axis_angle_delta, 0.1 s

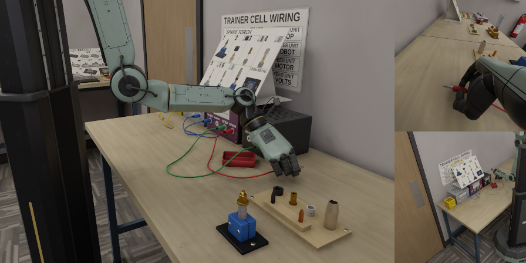R 605 53 21, 41 17 -90, 32 -95 -4, 1, tips 22 41 128, 25 69 130, 8 52 81, -13 48 73. Base. Camera 424 -795 430, -11 94 -32, 99 11 -1

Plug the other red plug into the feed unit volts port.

position: 0.1 0.0 0.0; rotation: 0.34 0.91 0.24 0.1; gripper: 0.0; thumb: 0.1 0.6 -0.2; index: 0.1 -0.6 -0.3; middle: 0.0 0.0 -0.4; ring: 0.0 0.1 -0.3
base: 0.0 0.0 0.0
